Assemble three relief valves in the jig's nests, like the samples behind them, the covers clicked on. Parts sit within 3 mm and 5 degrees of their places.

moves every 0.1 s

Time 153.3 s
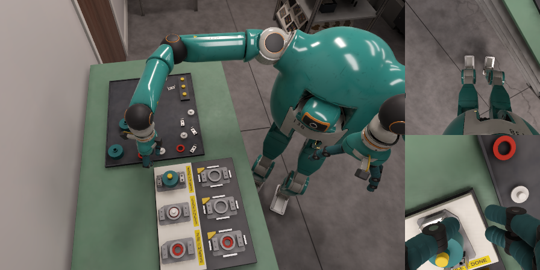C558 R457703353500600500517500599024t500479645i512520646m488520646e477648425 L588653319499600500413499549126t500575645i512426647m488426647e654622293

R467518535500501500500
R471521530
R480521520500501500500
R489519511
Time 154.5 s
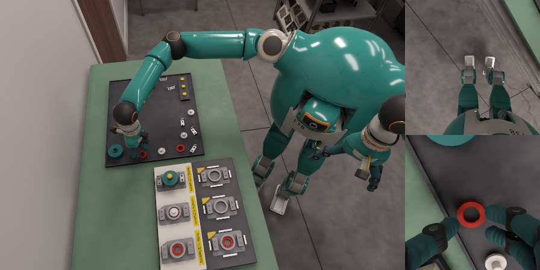C558 R443720367500600501519499598024t500479645i512520646m488520646e477652433 L588653319499600500413499549126t500575645i512426647m488426647e654622293

R500512499
R500506500
R500503500
hold
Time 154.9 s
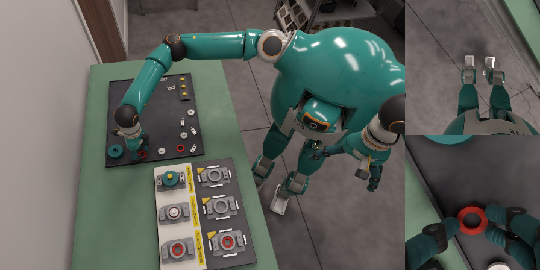C558 R443723367500600501519499598024t500479645i512520646m488520646e477653432 L588653319499600500413499549126t500575645i512426647m488426647e654622293

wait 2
Rt500505500i500496500m500496500
R501499500
Ri500496500m500496500
Rt500505500i500495500m500496500
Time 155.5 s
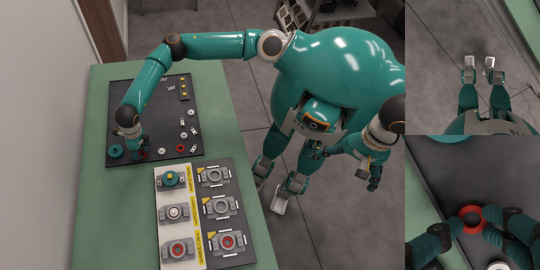C558 R443723367500600501519499598016t500483645i512516646m488516646e477653432 L588653319499600500413499549126t500575645i512426647m488426647e654622293

Rt500505500m500496500
Ri500496500m500496500
Rt500502498i500498499m500499499
Rt500505497i500496498m500496498
Rt500507497i500495498m500495498
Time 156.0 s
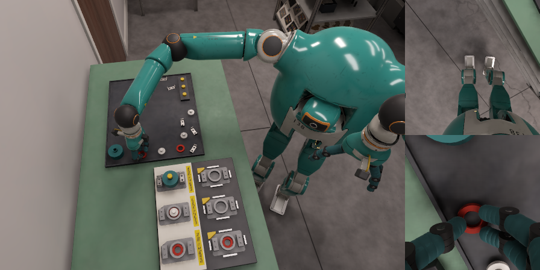C558 R443723367500600501519499598010t500487645i512513646m488513646e477653432 L588653319499600500413499549126t500575645i512426647m488426647e654622293

Rt500506498i500495499m500495499
Rt500504499i500497499
Rt500496502i500502501m500502501
Rt500499501i500500501m500500501
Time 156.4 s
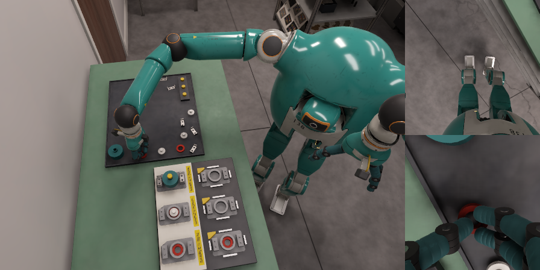C558 R443723367500600501519499598001t500491643i512509645m488509645e477653432 L588653319499600500413499549126t500575645i512426647m488426647e654622293

Rt500497502i500502501m500502501
R500499500t500502500i500498500m500498500
Rt500498501i500500501m500501501
R500499500
hold
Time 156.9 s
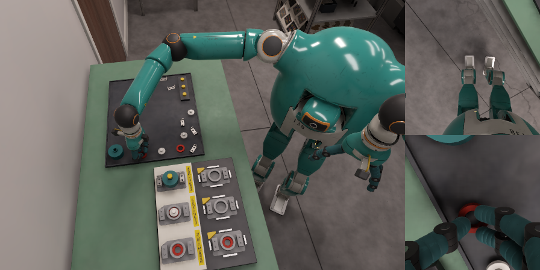C558 R443722367500600501519499598005t500489645i512510647m488511647e477653432 L588653319499600500413499549126t500575645i512426647m488426647e654622293

R500496500500499500500t500491501i500509500m500509500
R500488501500497500500t500491501i500509500m500509500
R500482501500496500500t500492500
R500482502500496500500i500504500
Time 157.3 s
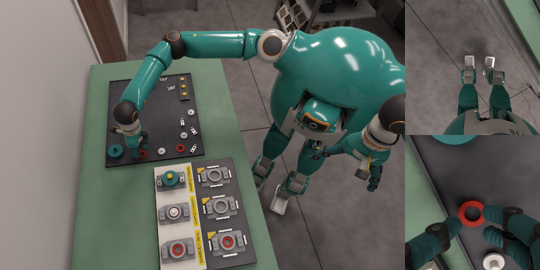C558 R443718367500600501515500599021t500480646i512518647m488518647e477651433 L588653319499600500413499549126t500575645i512426647m488426647e654622293

R500488501499496500500
R500494500
hold
R500500500
hold
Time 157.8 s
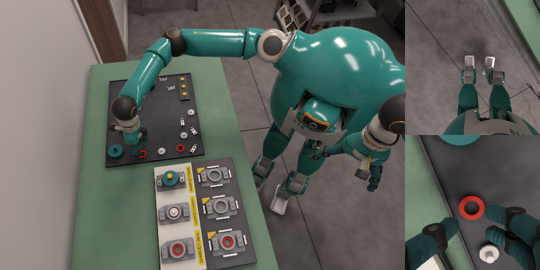C558 R443714367500600500512500599024t500479645i512520647m488520647e477650434 L588653319499600500413499549126t500575645i512426647m488426647e654622293

R500505500
R499512500501501499500
R499517500
R500517500
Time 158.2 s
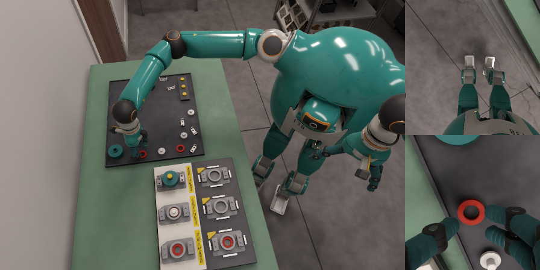C558 R443719367501600501512499599024t500479645i512520647m488520647e477652433 L588653319499600500413499549126t500575645i512426647m488426647e654622293

R500513500
R500508501
R500504500
hold
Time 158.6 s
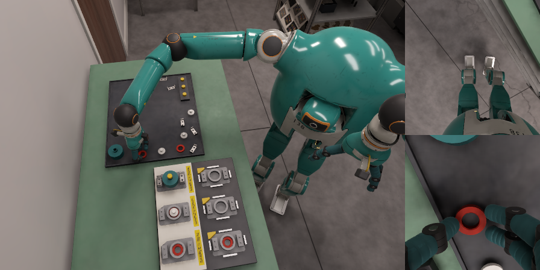C558 R443723367501600501512499599024t500479645i512520647m488520647e477653433 L588653319499600500413499549126t500575645i512426647m488426647e654622293

hold
R500500500
hold
Rt500505500i500494500m500495500
hold
R501499500t500505500m500495500
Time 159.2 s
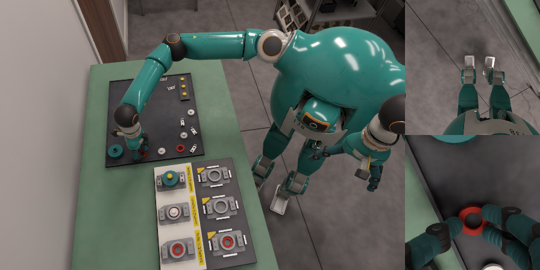C558 R443723367501600500512499599016t500483645i512516647m488516647e477654433 L588653319499600500413499549126t500575645i512426647m488426647e654622293

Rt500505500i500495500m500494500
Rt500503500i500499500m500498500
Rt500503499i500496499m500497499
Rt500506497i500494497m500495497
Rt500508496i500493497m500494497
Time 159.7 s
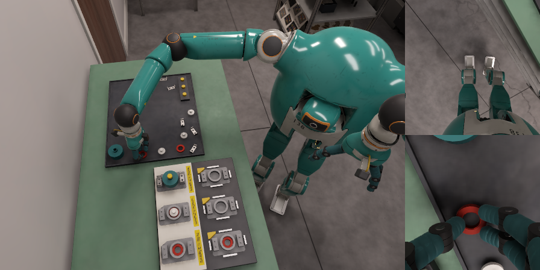C558 R443723367501600500512499599013t500484646i512514647m488514647e477653433 L588653319499600500413499549126t500575645i512426647m488426647e654622293

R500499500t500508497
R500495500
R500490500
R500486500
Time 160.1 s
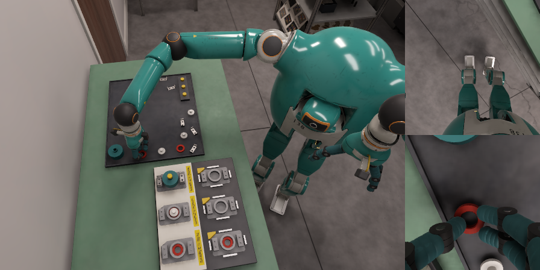C558 R443721367501600500512500599005t500488644i512510645m488511645e477652433 L588653319499600500413499549126t500575645i512426647m488426647e654622293

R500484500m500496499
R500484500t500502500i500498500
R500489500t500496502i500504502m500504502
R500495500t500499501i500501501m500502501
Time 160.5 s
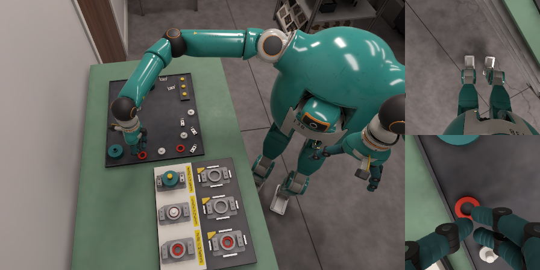C558 R443714367500600500512500599000t500492643i512507645m488508645e477650434 L588653319499600500413499549126t500575645i512426647m488426647e654622293

Rt500496502i500504502m500503502
Ri500502501
Rt500498501
hold
R500500499t500493500i500508500m500507500
R500502497t500491500i500509500m500509500
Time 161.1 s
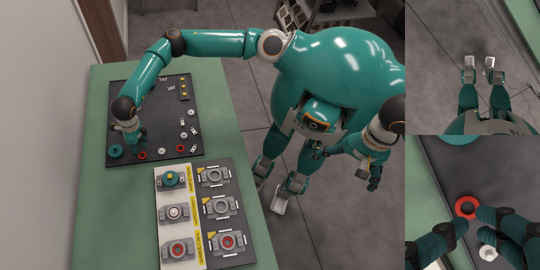C558 R443714367501600500512500599008t500487645i512512647m488512647e477650433 L588653319499600500413499549126t500575645i512426647m488426647e654622293

R500502496i500508500
Rm500504500
hold
R500501500
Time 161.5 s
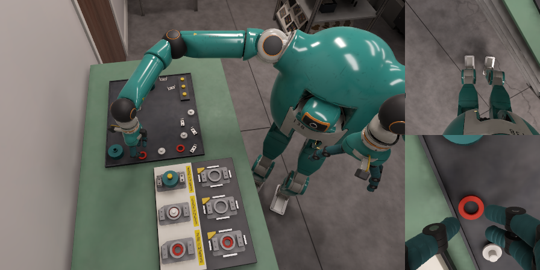C558 R443714366501600500512499599023t500479645i512520647m488520647e477650432 L588653319499600500413499549126t500575645i512426647m488426647e654622293

hold
hold
R500508500499501501500
R500515500
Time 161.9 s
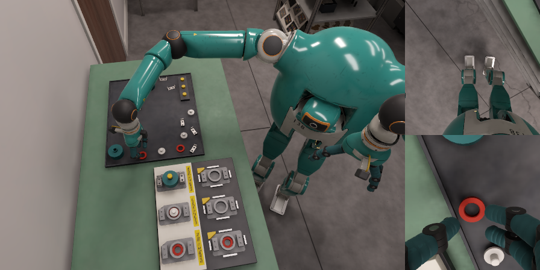C558 R443717366500600500513500599024t500479645i512520647m488520647e477651433 L588653319499600500413499549126t500575645i512426647m488426647e654622293

R500516500
R500513500
R500510501
R500506500
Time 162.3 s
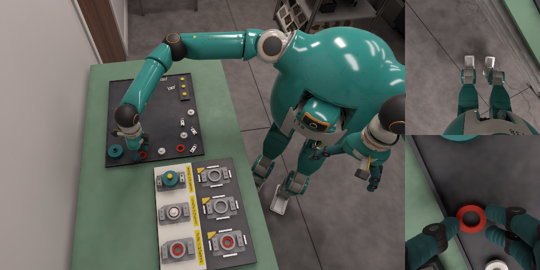C558 R443722366500600500513500599024t500479645i512520647m488520647e477653433 L588653319499600500413499549126t500575645i512426647m488426647e654622293

hold
R500501500
hold
hold
Rt500504500i500496500m500496500
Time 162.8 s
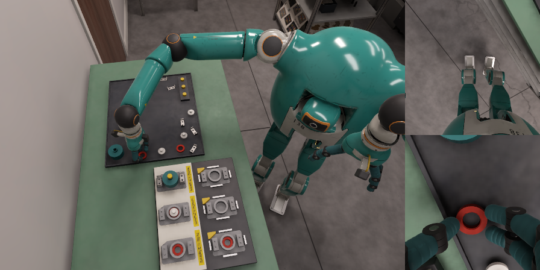C558 R443723366500600500513500599023t500479645i512520647m488520647e477654432 L588653319499600500413499549126t500575645i512426647m488426647e654622293

R500499500i500495500m500495500
Rt500504500i500495500m500495500
Rt500504500i500495500m500495500
Rt500504500i500495500m500495500
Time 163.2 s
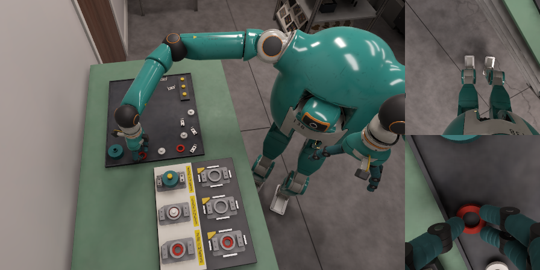C558 R443723366500600500513500599013t500484645i512514647m488514647e477654433 L588653319499600500413499549126t500575645i512426647m488426647e654622293

Rt500502500i500499500m500499500
Rt500503499i500497499m500497499
Rt500506498i500495498m500495498
Rt500502500i500499500m500499500
